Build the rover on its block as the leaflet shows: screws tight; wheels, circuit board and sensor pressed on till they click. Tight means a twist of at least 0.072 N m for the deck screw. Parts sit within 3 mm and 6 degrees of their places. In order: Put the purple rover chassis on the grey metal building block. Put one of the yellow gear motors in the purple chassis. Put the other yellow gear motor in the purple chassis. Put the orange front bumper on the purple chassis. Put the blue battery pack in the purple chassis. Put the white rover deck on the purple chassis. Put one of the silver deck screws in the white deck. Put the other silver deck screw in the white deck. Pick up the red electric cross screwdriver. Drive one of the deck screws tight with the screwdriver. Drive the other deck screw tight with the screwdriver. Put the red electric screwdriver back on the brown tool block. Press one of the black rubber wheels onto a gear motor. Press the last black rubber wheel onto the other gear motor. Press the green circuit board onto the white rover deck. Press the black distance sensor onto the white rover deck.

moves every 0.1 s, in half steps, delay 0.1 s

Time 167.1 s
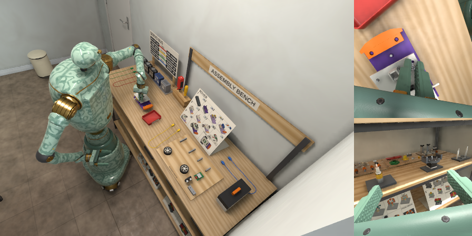C548 R401826429599507507509481402110e328761392 L445777538497599484401499512008e426707615

L502504499500492500500
L500504500
L500504500499502498500
L500504500500508500500
L498504501
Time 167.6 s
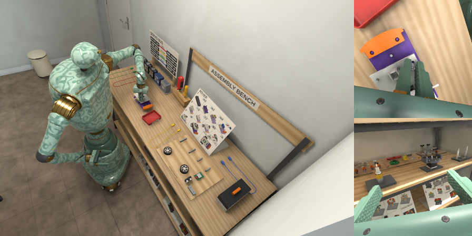C548 R401826429599507507509481402110e328761392 L445777538497599484401499512008e426707615

L498504501500498500500
L499504503500492500500
hold
L496506501500500500500
L499504503500506500500
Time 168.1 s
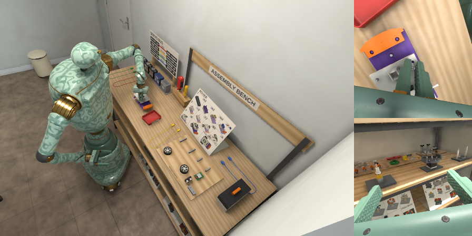C548 R402826429599507507509481402110e328761392 L444777538498599484400499510008e425707615

L500504504501508502500
L499504503501502502500
L501504502500494500500
L502504499500492500500
L502506499500498500500
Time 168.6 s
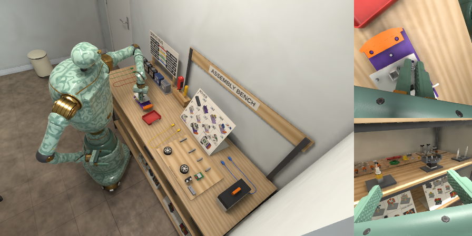C548 R401826429599507507509481402110e328761392 L444777539497599484400499509008e425707615

L502504499502504499500
L504504499500508500500
L503504497500504500500
L501504497500496500500
L501504497499492498500
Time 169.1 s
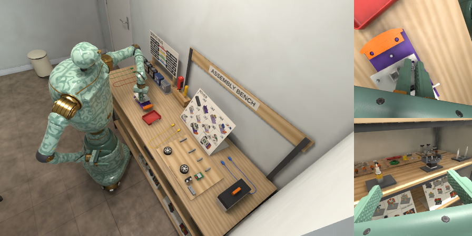C548 R401826429599507507509481402110e328761392 L445777538497599484401499511008e426707615

L499504496
L497504499500502500500
L496504501500508500500
hold
L496504501501498502500
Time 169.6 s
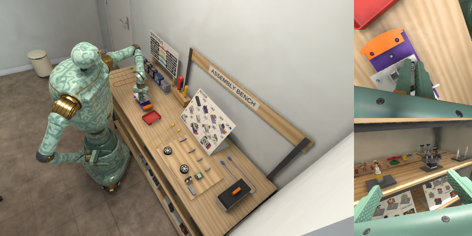C548 R402826429599507507509481402110e328761392 L445777538498599484401500512008e426707615

L497504503501492502500
L496504506
L498504505500502500500
L500504504501508502500
L501504502501506502500
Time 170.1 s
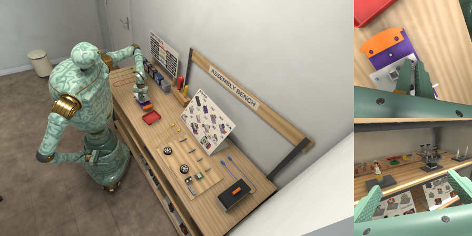C548 R401826429599507507509481402110e328761392 L444777539497599484401499512008e425707616

L503504501500500500500
L506504500500494500500
L506504500500492500500
L506504498500498500500
L505504496499506498500
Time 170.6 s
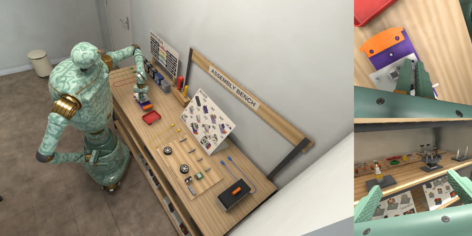C548 R401826429599507507509481402110e328761392 L445777539497599484400498509008e425707615

L503504497499508498500
L500504496500502500500
L499504496500494500500
L499504498500492500500
L497504499500498500500
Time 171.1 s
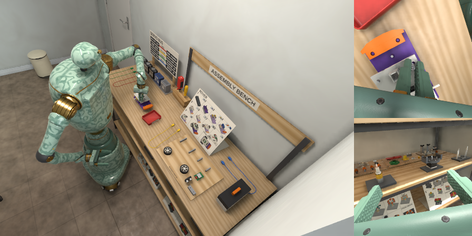C548 R402826429599507507509481402110e328761392 L445777538498599484400499509008e426707615

L496504500500504500500
L494504500500508500500
L494504500
hold
hold
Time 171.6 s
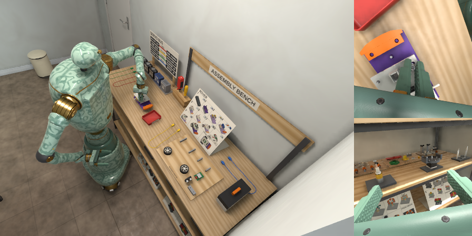C548 R402826429599507507509481402110e328761392 L444777538498599484401500513008e426708615

hold
L498504501501496502500
hold
hold
hold
L497506499
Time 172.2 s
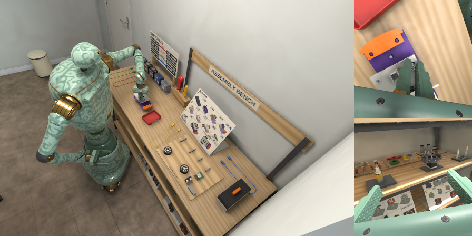C548 R402826429599507507509481402110e328761392 L444777538498599484401499511008e426708615

L496506500
L496504501
L498504505
L500504504
L501504504
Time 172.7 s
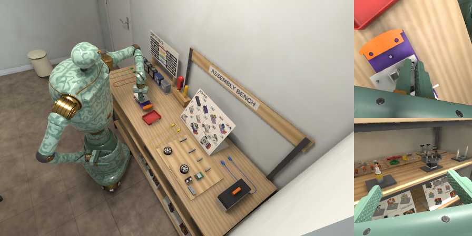C548 R402826429599507507509481402110e328761392 L444777538498599484401499511008e426708615

hold
L499506498
L499504496
L500504496
hold
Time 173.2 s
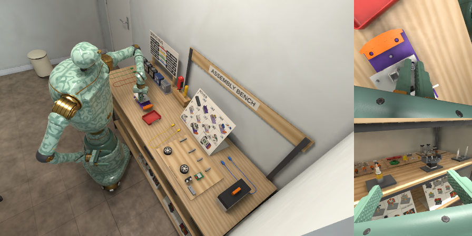C548 R402826429599507507509481402110e328761392 L445777538497599484401499511008e426708615

hold
L497500499
L497502499
L497504499
L500506500
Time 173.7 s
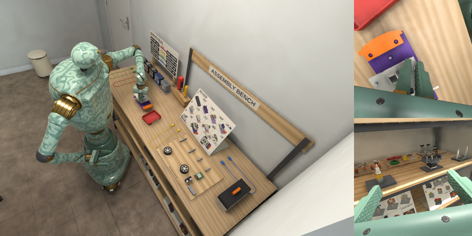C548 R402826429599507507509481402110e328761392 L444778537497599484401499511008e427708614

L500504500
L500506500
L500508500501500502500
hold
L501506502
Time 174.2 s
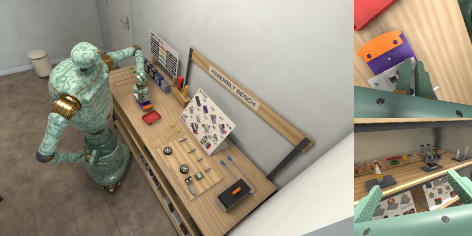C548 R401826429599507507509481402110e328761392 L444779537496599484401498511008e427708614

L501504502
L501504502501500502500
L500500500500500500500
hold
hold
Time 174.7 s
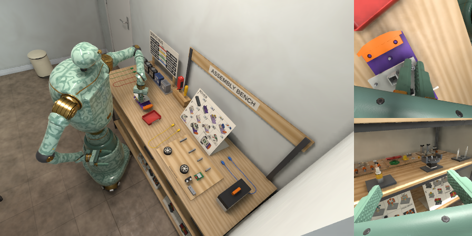C548 R402826429599507507509481402110e328761392 L444778537496599484401498511008e427708614

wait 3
L498500501
L498498501
L500498500
L500498500
L501500502
L501506502
L500510500
L500500500
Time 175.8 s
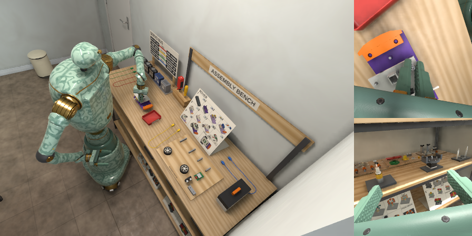C548 R401826429599507507509481402110e328761392 L444778537496599484401498511008e427708614

hold
hold
hold
hold
hold
L500492500
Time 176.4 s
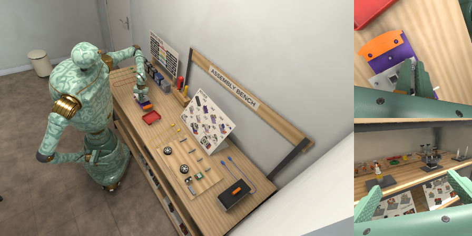C548 R402826429599507507509481402110e328761392 L444778537496599484401498511008e427708614

L498486501
L498488501
hold
hold
hold
L501502497
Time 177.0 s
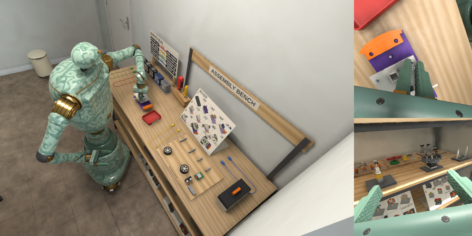C548 R402826429599507507509481402110e328761392 L444777538496599484401498511008e426708615

L501504497
L502504499
L502504499
L500504500
hold
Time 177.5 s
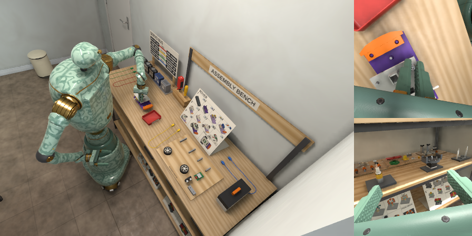C548 R402826429599507507509481402110e328761392 L445778537496599484401498511008e427708614

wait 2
L500502500
L498504501
L498504501
L498504501
L498504501
